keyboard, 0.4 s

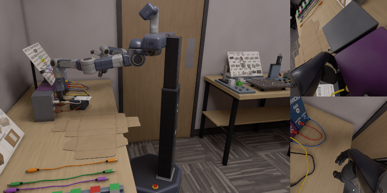R -386 487 1826, -20 92 -35, -4 34 94, 24, tips 14 27 125, 24 66 125, 7 66 125, -10 40 66, -21 39 60. L -590 545 1440, -8 91 41, -31 -42 85, 8, tips 12 -36 123, 23 -61 126, 6 -57 126, -10 -42 56, -22 -41 51. Base. Camera 667, 1 35 94, 100 -2 0

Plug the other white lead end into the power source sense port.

R> a1 L> d7 w1 x8
